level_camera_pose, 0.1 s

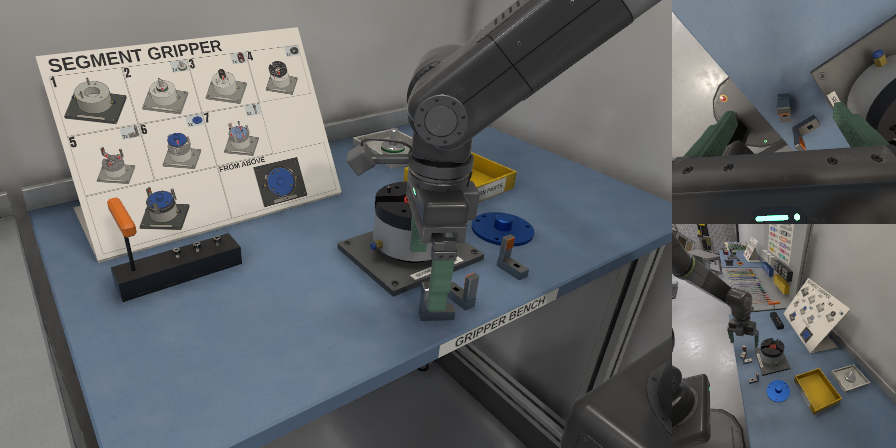R 115 385 544, 0 100 0, -4 0 100, 110. Base. Camera 459, 1 51 86, 100 -1 0
R529596386500600500496500600110 B500500500

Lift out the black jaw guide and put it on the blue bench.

R528584389
